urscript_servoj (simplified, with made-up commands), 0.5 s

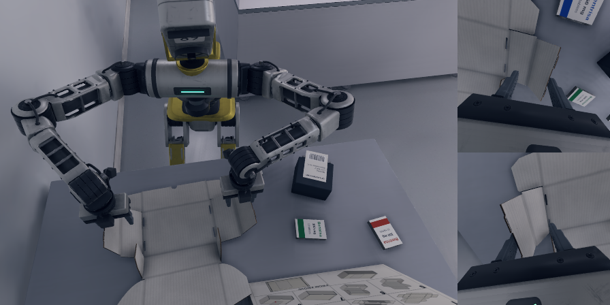R joints 107 40 -101 89 -77 90 -144, 491 -199 121, 0 0 -100, -19 98 0, 60. L joints 113 39 -106 105 107 -85 74, 424 148 121, -1 0 -100, -19 98 0, 60. Torso joints 288. Base. Camera 787 101 887, -57 2 -82, 1 100 1
right: servoj([1.8602, 0.6966, -1.7688, 1.5484, -1.3501, 1.5678, -2.5079])
right: rq_move(115)
left: servoj([1.9667, 0.6815, -1.8447, 1.8338, 1.8663, -1.4821, 1.2895])
left: rq_move(115)
set_torso([0.288])
set_base([0.000, 0.000, 0.0000])

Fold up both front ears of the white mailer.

right: servoj([1.9485, 0.8301, -1.7443, 1.8081, -1.3001, 1.6182, -2.3760])
right: rq_move(76)
left: servoj([2.0720, 0.6988, -1.8155, 2.0250, 1.9559, -1.4910, 1.4558])
left: rq_move(76)
